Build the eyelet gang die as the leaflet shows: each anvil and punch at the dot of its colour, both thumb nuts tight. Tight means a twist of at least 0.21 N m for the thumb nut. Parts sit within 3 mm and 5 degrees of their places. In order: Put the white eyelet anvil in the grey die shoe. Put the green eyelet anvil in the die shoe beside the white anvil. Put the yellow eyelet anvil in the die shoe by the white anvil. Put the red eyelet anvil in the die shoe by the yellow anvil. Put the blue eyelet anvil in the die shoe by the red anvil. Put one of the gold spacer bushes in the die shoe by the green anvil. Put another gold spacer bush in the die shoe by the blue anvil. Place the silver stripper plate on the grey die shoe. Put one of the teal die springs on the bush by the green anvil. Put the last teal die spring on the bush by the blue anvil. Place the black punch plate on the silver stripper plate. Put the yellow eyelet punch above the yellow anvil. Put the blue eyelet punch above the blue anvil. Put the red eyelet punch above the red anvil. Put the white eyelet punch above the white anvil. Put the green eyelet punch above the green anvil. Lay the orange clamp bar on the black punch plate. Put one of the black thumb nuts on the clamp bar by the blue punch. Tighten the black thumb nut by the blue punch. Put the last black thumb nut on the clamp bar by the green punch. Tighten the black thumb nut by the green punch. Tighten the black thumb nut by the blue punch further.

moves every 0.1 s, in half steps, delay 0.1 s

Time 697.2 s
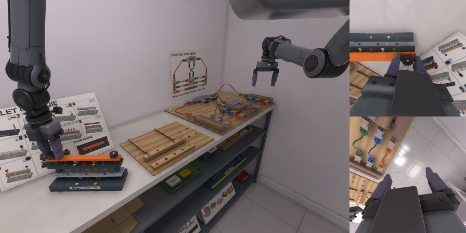C524 R623561491500600499600500493094e625521401 L388593376501600500400501510039e420453371

L500500498500398500500
L500500500500398500500
L500500500500396500500
L502500500500396500500
L502500500500398500500
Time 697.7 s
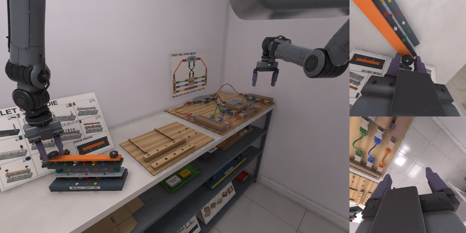C524 R623561491500600499600500493094e625521401 L387593376500600501437501423039e420453371

L500498500500398500500
L498498500500398500500
L498500500500398500500
L500500500500398500500
L500500500500398500500
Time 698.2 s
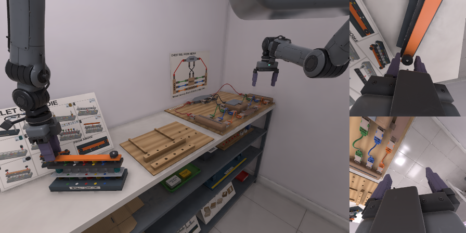C524 R623561491500600499600500493094e625521401 L387593376499600501528501404039e420453371

L498500500500396500500
L500500500500396500500
L502500500500398500500
L500500502500398500500
L500500500500398500500
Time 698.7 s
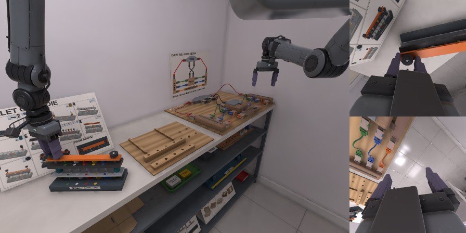C524 R623561491500600499600500493094e625521401 L387593376499600500595501470039e420453370

L500500498500398500500
L500500500500398500500
L500500500500398500500
L500500500500402500500
L500500502500424500500
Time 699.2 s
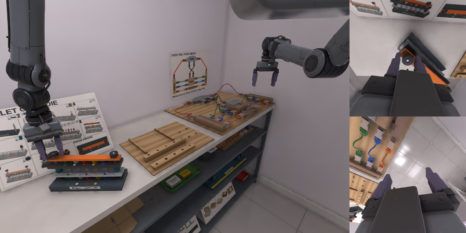C524 R623561491500600499600500493094e625521401 L387593376499600499573501568039e420453370

L500502502500450500500
L502502500502474500500
hold
hold
hold
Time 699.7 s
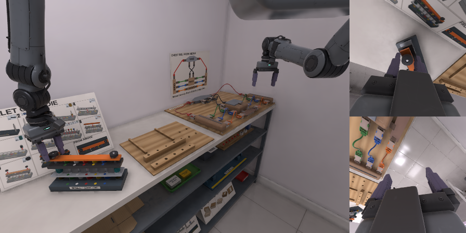C524 R623561491500600499600500493094e625521401 L388593376500600500555500584039e420453370

L498500500500500500495
hold
L500500500
hold
hold
L500500500498500500495
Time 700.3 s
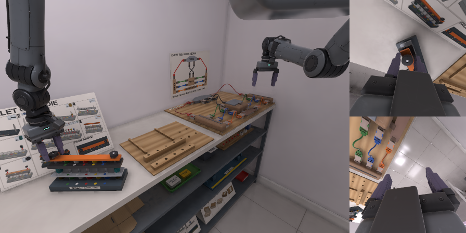C524 R623561491500600499600500493094e625521401 L387593376500600500554500584034e420453370

hold
L500500500500500500495
hold
hold
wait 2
L500498500500544500500
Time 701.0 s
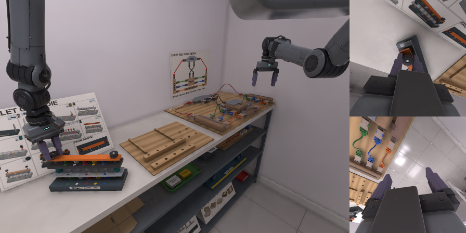C524 R623561491500600499600500493094e625521401 L387593376500600499554501584029e420453370

L500498500500588500500
L500498500500602498500
L500498500500602498500
L502498500500602500500
L502498500500602500500
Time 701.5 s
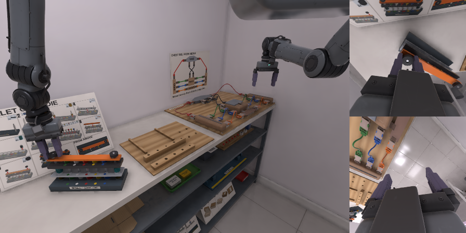C524 R623561491500600499600500493094e625521401 L387593376500600499596501528029e420453370

L502498500500602500500
L502498500500602500500
L502498500500604500500
L502498500500604500500
L502498500500602500500
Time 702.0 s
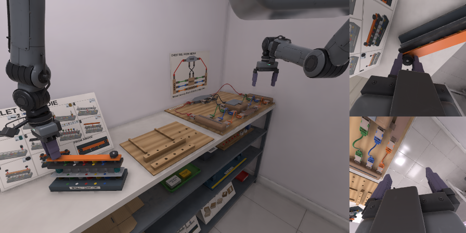C524 R623561491500600499600500493094e625521401 L387593376499600500577501436029e420453370

L502500500500602500500
L502500500500604500500
L502500500500604500500
L500500500500602500500
L500498500500602500500
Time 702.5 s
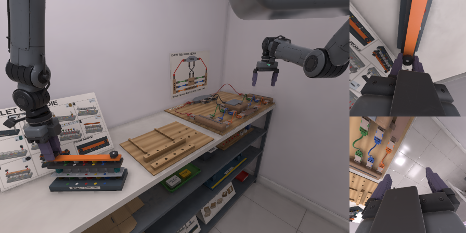C524 R623561491500600499600500493094e625521401 L387593376499600501490501401029e420453371

L502498500498602500500
L502498500498602500500
L502498500500604500500
L500498500500604498500
L500498500500602498500
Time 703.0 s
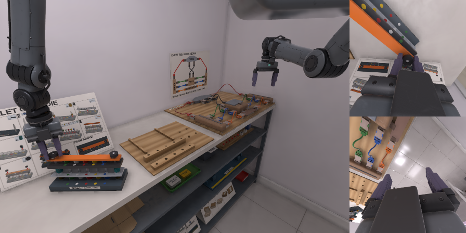C524 R623561491500600499600500493094e625521401 L387593376500600501412500453029e420453371

L500498500500602500500
L500498500500604500500
L500498500500602500500
L500498500500602500500
L500498498500598500500
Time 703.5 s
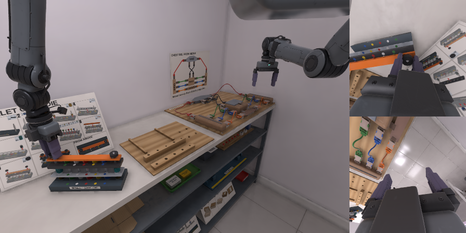C524 R623561491500600499600500493094e625521401 L388593376500600500411500546029e420453371

L500498498500578500500
L500498498500550500500
L500498498500526500500
hold
hold
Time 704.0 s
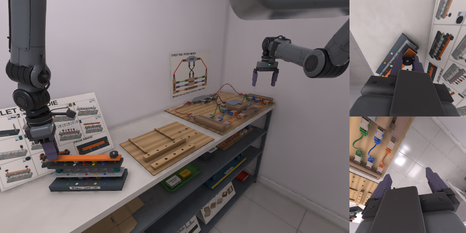C524 R623561491500600499600500493094e625521401 L388593376500600500455500589029e420453372

L500498498500500500515
L500498498500500500510
hold
hold
L500500502
hold
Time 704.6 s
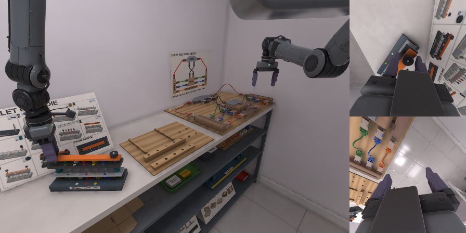C524 R623561491500600499600500493094e625521401 L388593375500600500455500589044e420453372

hold
hold
L500500500500456500500
L500500500500412500500
L500500500500398500500
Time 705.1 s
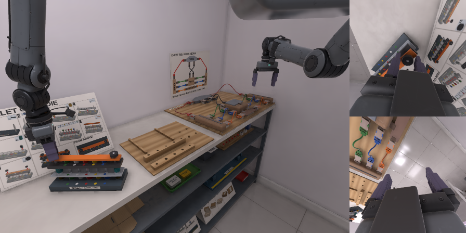C524 R623561491500600499600500493094e625521401 L388593376500600500436500577039e420453372

L500500500500398500500
L500500500500398500500
L500500502500398500500
L500500500500398500500
L500500500500396500500
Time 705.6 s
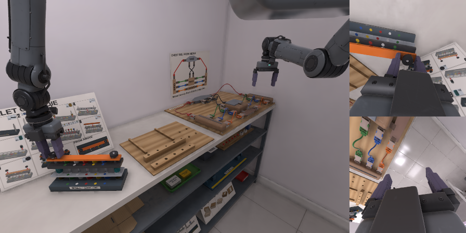C524 R623561491500600499600500493094e625521401 L388593376500600500400500490039e420453371

L500500500500396500500
L500498500500398500500
L500498498500398500500
L500500500500398500500
L500500502500398500500
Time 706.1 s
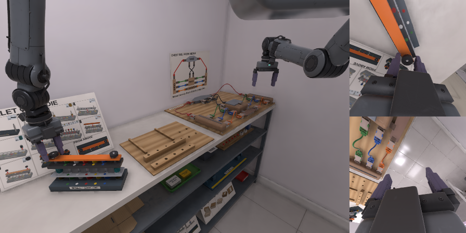C524 R623561491500600499600500493094e625521401 L387593376500600500453501412039e420453371

L500500500500398500500
L500500500500398500500
L500500500500396500500
L500500500500396500500
L500500500500398500500
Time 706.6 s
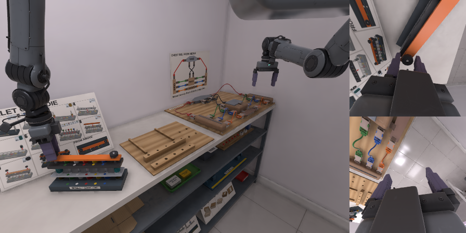C524 R623561491500600499600500493094e625521401 L387593376500600500547501412039e420453371

L500500500500398500500
L500500498500398500500
L502500500500398500500
L502500500500398500500
L500500498500398500500
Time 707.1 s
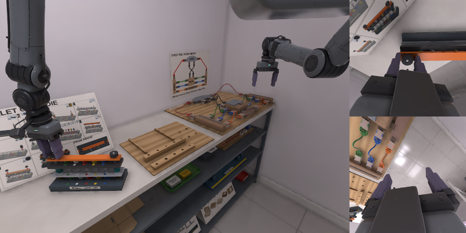C524 R623561491500600499600500493094e625521401 L387593376499600500599501489039e420453370

L498500500500398500500
L500500502500396500500
L500500500500400498500
L500500498500424500500
L500500500500450500500
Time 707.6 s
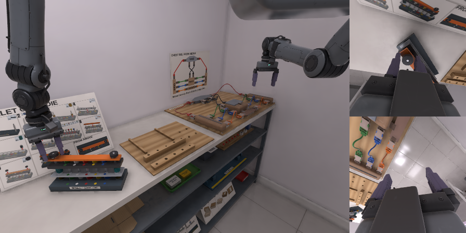C524 R623561491500600499600500493094e625521401 L387593375500600500568500574039e420453370

L500500500500474500500
L500500500
hold
hold
L500500500500500500495
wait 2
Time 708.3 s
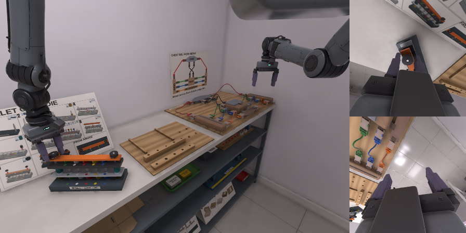C524 R623561491500600499600500493094e625521401 L387593376500600499554501584039e420453370

hold
L500500500500502500495
hold
L500500500500500500495
hold
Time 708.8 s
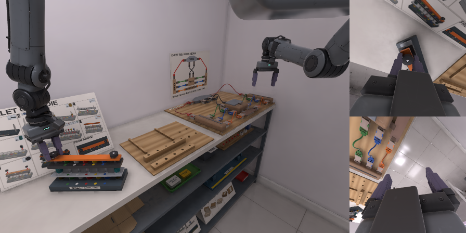C524 R623561491500600499600500493094e625521401 L388593376500600499555501584029e420453370

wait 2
L500500500500542500500
L500500500500586500500
L500500500500602500500
L500500500500602500500
L500500500500602500500
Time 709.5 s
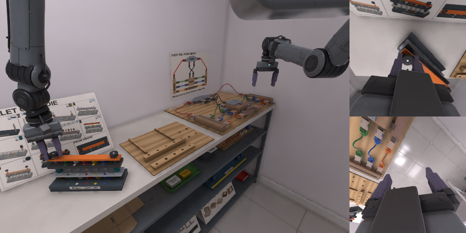C524 R623561491500600499600500493094e625521401 L387593376499600500589501546029e420453370

L500500500500602500500
L500500500500604500500
L502500500500604500500
L500500500500602500500
L500500500500602500500
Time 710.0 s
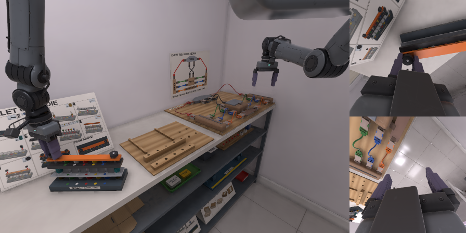C524 R623561491500600499600500493094e625521401 L387593376499600500588501452029e420453370

L500500500500604500500
L502500500500604500500
L502500500500602500500
L502502500500602500500
L502502500500602500500
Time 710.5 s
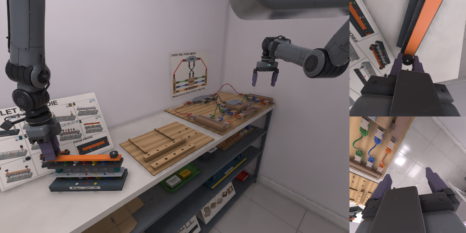C524 R623561491500600499600500493094e625521401 L387593376500600501509501400029e420454371

L502502500500602500500
L502502500500604500500
L502502498500604500500
L502500498500602500500
L502500498500602500500
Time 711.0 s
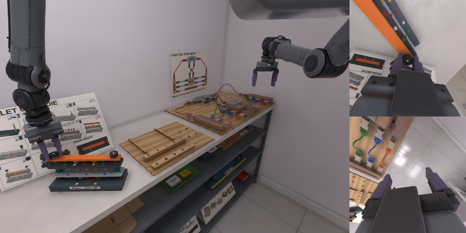C524 R623561491500600499600500493094e625521401 L387593376500600501423501437029e420454371

L502500498500602500500
L502500498500602500500
L502500498500604500500
L500500498498604500500
L500500498498602500500
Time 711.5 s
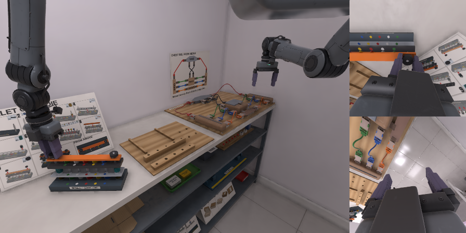C524 R623561491500600499600500493094e625521401 L388593376501600501404500528029e420454371

L500500498500598500500
L500500500500576500500
L500500500500552500500
L500500500500526500500
hold
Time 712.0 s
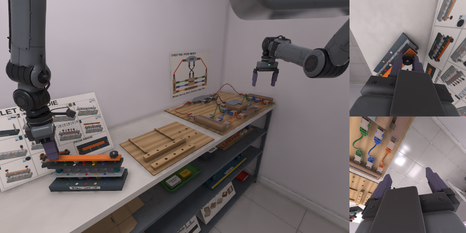C524 R623561491500600499600500493094e625521401 L388593376501600500454500589029e420454372

hold
L500500500500500500514
L500500500500500500510
hold
hold
hold
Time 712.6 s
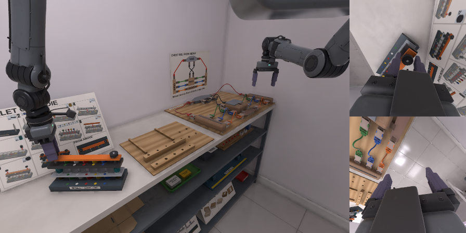C524 R623561491500600499600500493094e625521401 L388593376501600500455500589043e420454372

hold
hold
hold
L500500500500458500500
L500500500500414500500
L500500500500398500500
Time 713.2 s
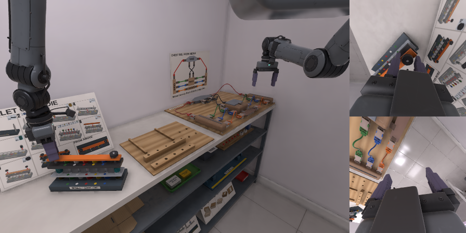C524 R623561491500600499600500493094e625521401 L388593376501600500436500577039e420454371

L500500498500398500500
L500500498500398500500
L500500500500398500500
L500500500500396500500
L500500500500396500500
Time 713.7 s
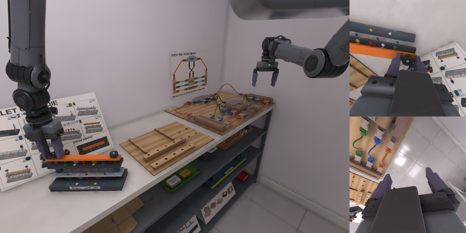C524 R623561491500600499600500493094e625521401 L388593376501600500400501490039e420454371

L498500500500398500500
L498500500500398500500
L500500500500398500500
L500500500500398500500
L500500500500396500500
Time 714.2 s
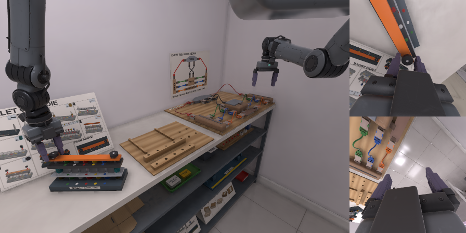C524 R623561491500600499600500493094e625521401 L387593376500600501452501412039e420454371

L500500500500396500500
L502500500500398500500
L500500500500398500500
L500498500500398500500
L500500500500398500500
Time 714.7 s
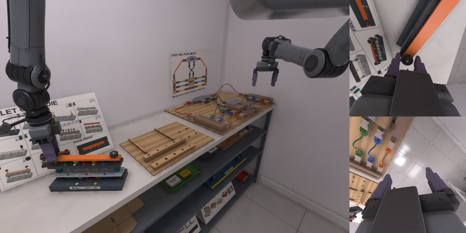C524 R623561491500600499600500493094e625521401 L387593376499600500555501416039e420453370

L500500502500398500500
L500500500500398500500
L500500498500398500500
L502500500500396500500
L502500500500396500500
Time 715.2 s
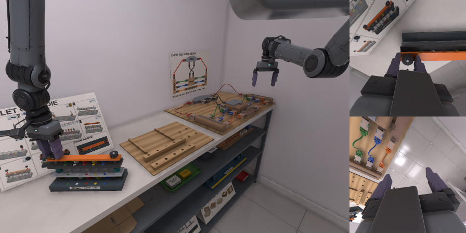C524 R623561491500600499600500493094e625521401 L387593376499600500599501489039e420453370

L500500500500398500500
L500500500500398500500
L500500500500402500500
L500500500500424500500
L498500500500450500500
